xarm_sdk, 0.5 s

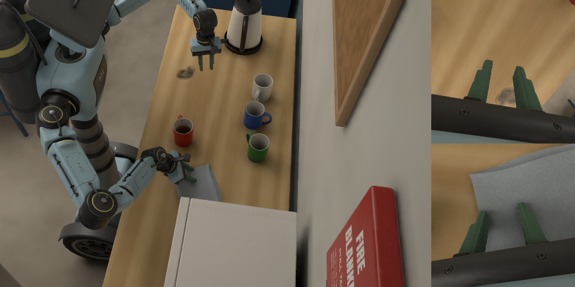R 455 -176 881, 60 23 -77, 36 -93 0, 40. L 449 222 1047, 7 -15 -99, -95 -31 -2, 30. Camera 577 -1058 2393, -3 57 -82, 99 12 5
right.set_servo_cartesian([455.5, -175.9, 881.2, 179.9, -39.8, 21.0])
right.set_gripper_position(310)
left.set_servo_cartesian([449.3, 222.4, 1046.5, -178.7, -9.5, -72.1])
left.set_gripper_position(231)

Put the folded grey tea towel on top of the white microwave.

right.set_servo_cartesian([457.3, -181.9, 877.8, 179.8, -39.4, 20.7])
right.set_gripper_position(165)
left.set_servo_cartesian([449.6, 222.4, 1046.3, -178.7, -9.5, -72.1])
